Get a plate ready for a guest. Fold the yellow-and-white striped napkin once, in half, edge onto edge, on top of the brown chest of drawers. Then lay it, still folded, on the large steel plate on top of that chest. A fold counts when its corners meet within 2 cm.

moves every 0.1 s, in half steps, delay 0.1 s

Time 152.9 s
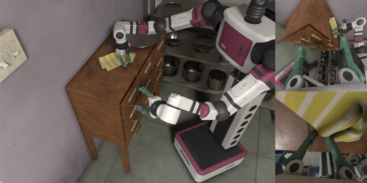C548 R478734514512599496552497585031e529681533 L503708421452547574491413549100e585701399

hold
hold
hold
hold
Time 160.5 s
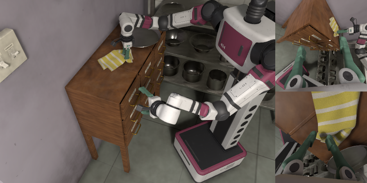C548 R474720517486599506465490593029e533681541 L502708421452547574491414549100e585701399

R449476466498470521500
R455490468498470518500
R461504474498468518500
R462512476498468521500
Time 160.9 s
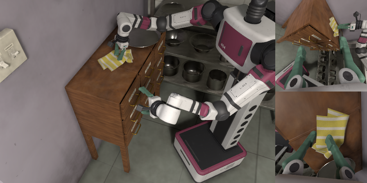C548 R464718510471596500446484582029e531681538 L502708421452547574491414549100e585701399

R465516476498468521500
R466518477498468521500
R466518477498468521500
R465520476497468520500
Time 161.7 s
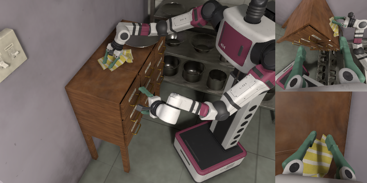C548 R450724500450585480422467553029e532685534 L502708421452547574491414549100e585701399

hold
hold
hold
hold
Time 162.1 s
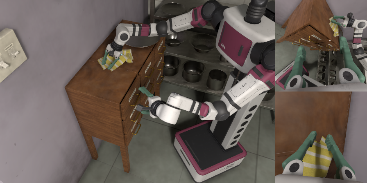C548 R450725500450584480422466552029e532685534 L502708421452547574491413549100e585701399

R504488501499500499506
R508476503497500497508
R514472506497502494500
R518472510497508491510
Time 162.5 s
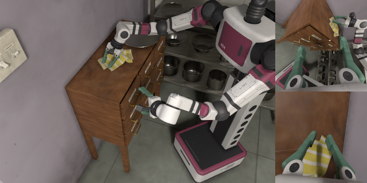C548 R451721501452585479422469554033e532684536 L502708421452547574491413549100e585701399

R522478517502520487500
R527488521503528483500
R529494524502532482500
R531494526503532480503
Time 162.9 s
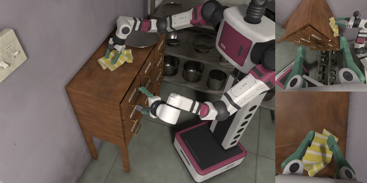C548 R457717505458590488430477568039e532682538 L502708421452547574491413549100e585701399

R534494526503532480500
R534494526503532480500
R532498527503532480500
R531498526502532482500
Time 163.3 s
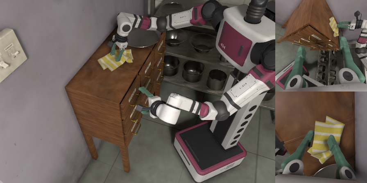C548 R464716511470595499446484583042e531680539 L502708421452547574491413549100e585701399

R537504526500532480500
R541512524497530480500
R544520524496528482500
R545522526495530483500
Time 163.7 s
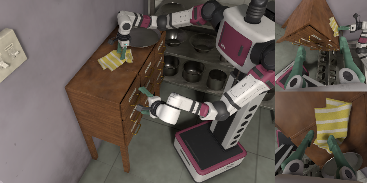C548 R473719517484599502465492593042e533680542 L502708421452547574491413549100e585701399

R544522524493530482500
R544522524495530480500
R542522526495530480500
R542520523493528482500
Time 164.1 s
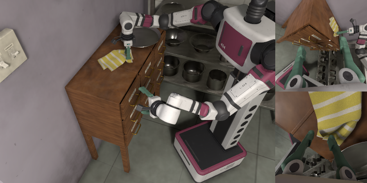C548 R481723522497600500485499599042e535681546 L502708421452547574491413549100e585701399

R537518520496524484500
R527514516497518489500
R514506506
R504502501500502497500
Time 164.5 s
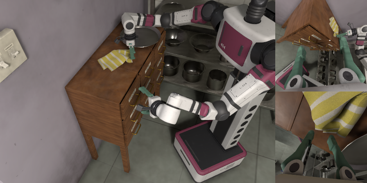C548 R488727526507600497501503600042e539682550 L502708421452547574491414549100e585701399

hold
hold
R499508501501498501500
R496518504503494500500
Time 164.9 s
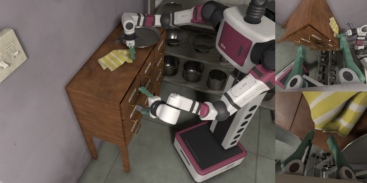C548 R488728526507600497501503600042e539682550 L502708421452547574491413549100e585701399

R494522506503494500500
R494520503503496500500
R497518500
R499514499
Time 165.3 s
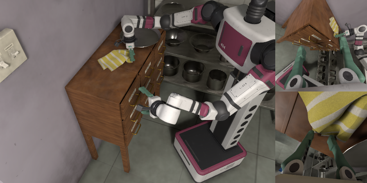C548 R487732526508600499497501600042e538684548 L502708421452547574491414549100e585701399

R500510500
R501510501
hold
hold
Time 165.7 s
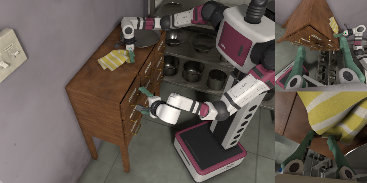C548 R487734526507600499497501600042e539684547 L502708421452547574491413549100e585701399

hold
hold
R500504500500500500492
R500504500500500500490
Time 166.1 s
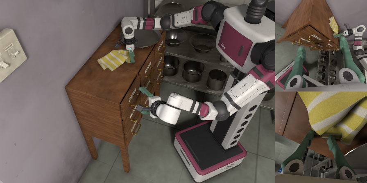C548 R487734526507600500497500600042e539685547 L502708421452547574491413549100e585701399

R500506503
R500506506
R501506507500500500490
R500506508500500500490
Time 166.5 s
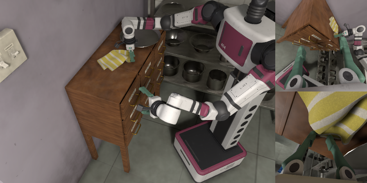C548 R487734527507600500497500600030e539684548 L503708421452547574491413549100e585701399

hold
R500504506500500497493
R500504508
R499504507500500500493
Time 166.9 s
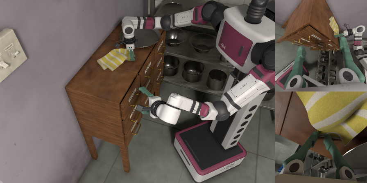C548 R487734528508600500497501600015e539684548 L502708421452547574491413549100e585701399

R499504507
R500504506
R500504506
R500504506
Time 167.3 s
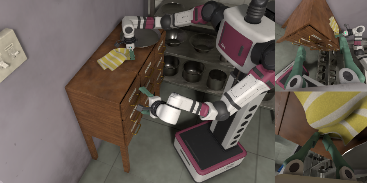C548 R487734529507600500497501600011e539684549 L502708421452547574491413549100e585701399

hold
hold
hold
R500496503
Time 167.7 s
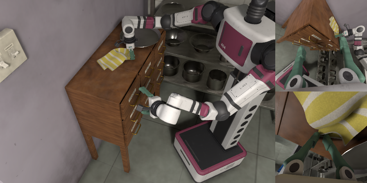C548 R487734530507600500497501600011e539684549 L502708421452547574491413549100e585701399

R500488503500500500503
R501484501500496500500
R503482500500490500504
R504484501500480500500
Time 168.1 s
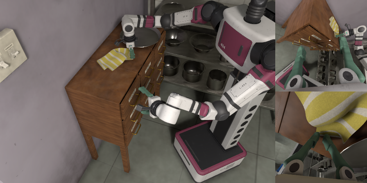C548 R487731530507600500494501600011e539683550 L502708421452547574491414549100e585701399

R506488503500470500506
R506490503500466500500
R506490503501466499500
R507490504501466499500
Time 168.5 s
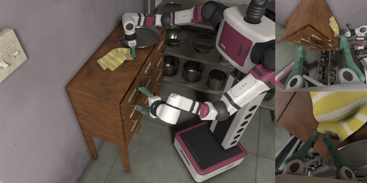C548 R488729531507600502469500595017e540682551 L502708421452547574491413549100e585701399

R506490503500466500503
R506490503500466500500
R506490503500466500500
R506492503499472499500
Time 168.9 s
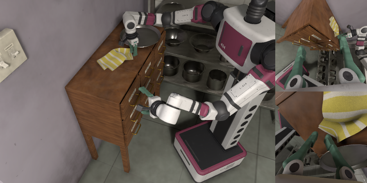C548 R490727531506600504446500584020e540681553 L502708421452547574491413549100e585701399

R504494501499480499500
R501498501500490500500
hold
hold
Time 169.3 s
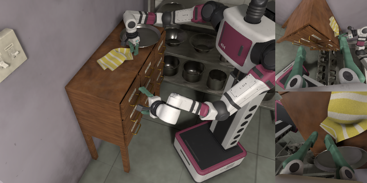C548 R490726532506600504438500578020e541681553 L502708421452547574491414549100e585701399

R499498501500496500500
R497498500500488500503
R496500501499480501503
R493500501497472500503
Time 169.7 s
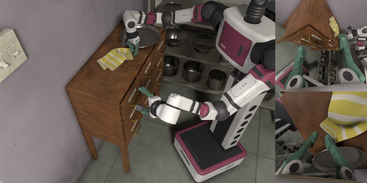C548 R489726532505600504431500572020e541681553 L502708421452547574491414549100e585701399

R491500503497466500503
R489500503499464501500
R490500504499464501500
R491500503497464500500
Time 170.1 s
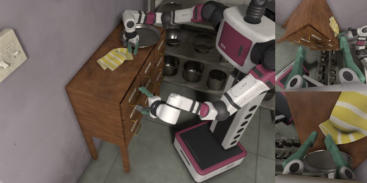C548 R487726533504600504416501554023e540680553 L502708421452547574491414549100e585701399

R491500503497464500500
R491500503499464501500
R491500503497464503500
R489500503497464503500
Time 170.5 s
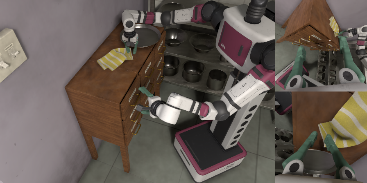C548 R485726533502600503403501526023e539680553 L502708421452547574491413549100e585701399

R490500504497464500500
R491500503497464500500
R490500501499464501500
R491500503499466501500
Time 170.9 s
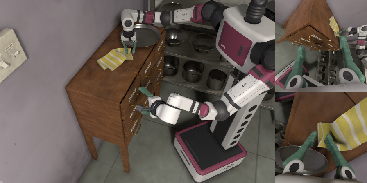C548 R483726534501600501400501501023e539679552 L502708421452547574491414549100e585701399

R496502501499470501500
R496504501499476501500
R493510501500486500500
R492518500500494500500
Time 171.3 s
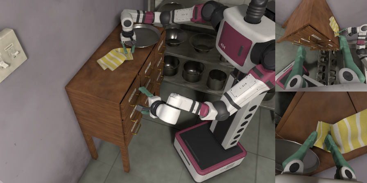C548 R481727534500600500402500480023e538679551 L502708421452547574491414549100e585701399

R493520499
R494518500
R497510500
hold
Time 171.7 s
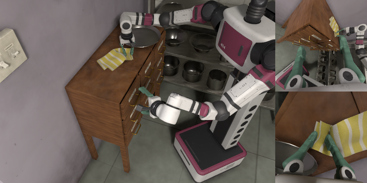C548 R480731534500600500402500479023e538680550 L502708421452547574491414549100e585701399

hold
R504504501499500504500
R506508500499500507500
R506510500
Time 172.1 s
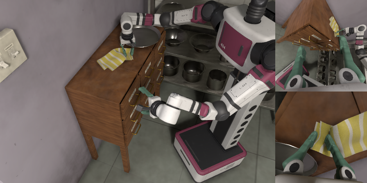C548 R481732534498600500402498479023e539681551 L502708421452547574491413549100e585701399

R503510500
R503512500
R500512500
hold
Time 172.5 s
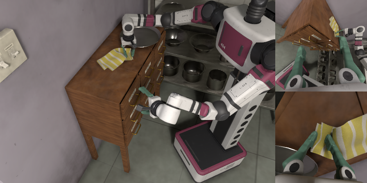C548 R481734534497600500402497479023e540682551 L502708421452547574491413549100e585701399

hold
hold
R500506500500500500497
hold
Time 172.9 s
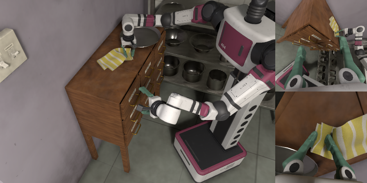C548 R481734534497600500402497479023e540682551 L503708421452547574491413549100e585701399

hold
hold
hold
hold
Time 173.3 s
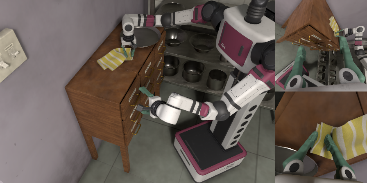C548 R481734534497600500402497479020e540682551 L503708421452547574491413549100e585701399

R500506500500500500495
R501506501
R504506501500500500495
R504506501
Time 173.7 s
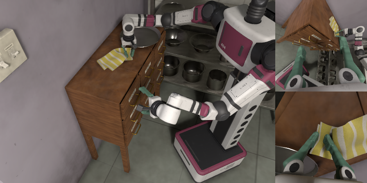C548 R482734534497600500402497479012e541682552 L502708421452547574491413549100e585701399

R504506501
hold
R504506501
hold
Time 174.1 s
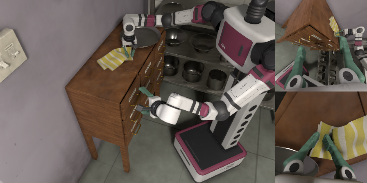C548 R482734534496600500402496479011e541683552 L502708421452547574491413549100e585701399

hold
hold
R511506497
R523506492499498499500
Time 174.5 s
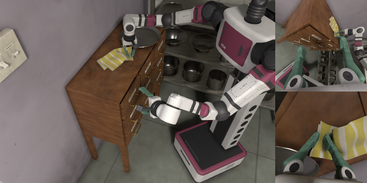C548 R483734534496600500402497479011e541683552 L502708421452547574491413549100e585701399

R531506489499494499500 L500500500
R537506486500494497500
R541506485500494497500
R540506483500494497500
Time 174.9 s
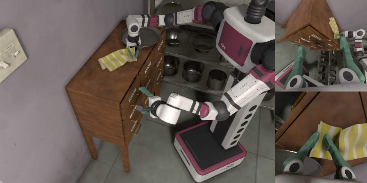C548 R490734532497600499403497475011e545684555 L502708421452547574492413549100e585701399

R538506485500494497500
R538506485500494497500
R540506486500494497500
R537506486500494497500
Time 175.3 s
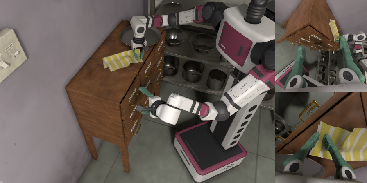C548 R499734528497600500405497470011e551686559 L502708421452547574491413549100e585701399

R533504488500496494500
R527504490
R523504492501500493500
R520504495501500493500
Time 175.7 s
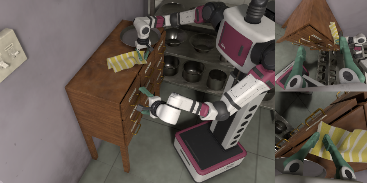C548 R505734526500600500405500469011e552687560 L502708421452547574491413549100e585701399

R511504497
hold
R503504500
hold
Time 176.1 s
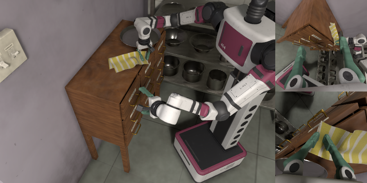C548 R506734525501600501405501469011e553688560 L502708421452547574491413549100e585701399

hold
R500494500
R500482500500500500503
R494474497499504499500
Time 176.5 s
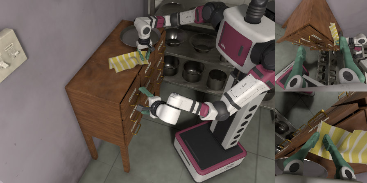C548 R506732525501600501405501469011e552687561 L502708421452547574491413549100e585701399

R486474491496512499509
R475476483494522500500
R465476478490530501506
R459474476487532501500
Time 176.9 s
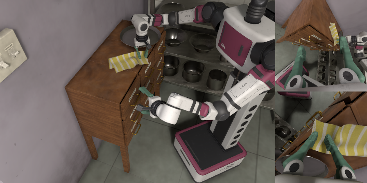C548 R501727522502600495401501484025e548684558 L502708421452547574491414549100e585701399

R456474476487534501507
R455474474489536500500
R455476474490536501507
R452480474490534504500
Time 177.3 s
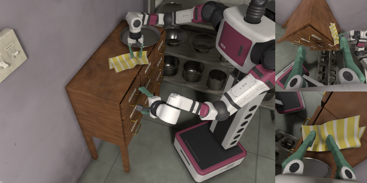C548 R491721517499599486401501511036e541682553 L502708421452547574491414549100e585701399

R449486474490534504506
R445496475490536504500
R439504475490536507505
R435506474491536508500
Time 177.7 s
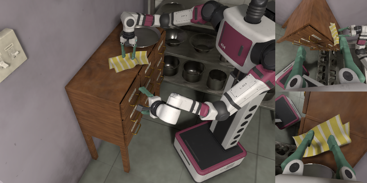C548 R478720511492598480407500537046e536681546 L502708421452547574491414549100e585701399

R437506472493536507505
R438506474493536507500
R437504475491536508505
R441506477491534508500
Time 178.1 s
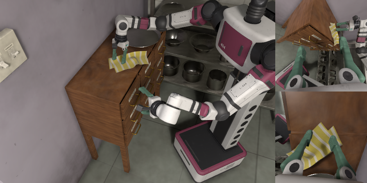C548 R464721505482596477421500561055e530679537 L502708421452547574491414549100e585701399

R446508480493530507500
R461514485496522504500
R477520491497512503500
R489524497
